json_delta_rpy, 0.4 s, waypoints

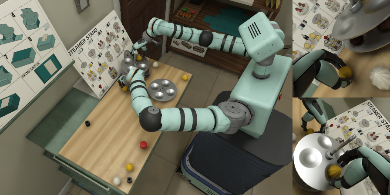R 671 55 963, 0 0 -100, 70 71 0, 39, tips 12 12 105, 21 64 105, 5 64 106. L 632 231 884, 0 1 -100, -99 13 0, 28, tips 13 -20 104, 20 -60 105, 5 -61 105. Base. Camera 126 767 1795, 33 -49 -81, -81 -58 1

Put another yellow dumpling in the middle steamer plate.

{"right": {"position": {"x": -40.1, "y": -12.9, "z": 29.2}, "rotation": {"roll": -0.1, "pitch": 0.0, "yaw": 3.0}, "grip": 0.59, "thumb": {"thumb_x": -0.1, "thumb_y": -4.5, "thumb_z": 0.0}, "index": {"index_x": -1.3, "index_y": 6.7, "index_z": 0.0}, "middle": {"middle_x": 0.0, "middle_y": 5.8, "middle_z": 0.0}}, "left": {"position": {"x": 1.9, "y": -3.3, "z": 35.7}, "rotation": {"roll": -0.1, "pitch": 0.1, "yaw": -1.5}, "grip": 0.15, "thumb": {"thumb_x": 0.9, "thumb_y": -9.1, "thumb_z": -1.7}, "index": {"index_x": -0.7, "index_y": 6.0, "index_z": -0.8}, "middle": {"middle_x": 0.0, "middle_y": 5.6, "middle_z": -0.7}}, "base": {"forward": 0.2, "left": 0.0, "turn_left": 0.0}}
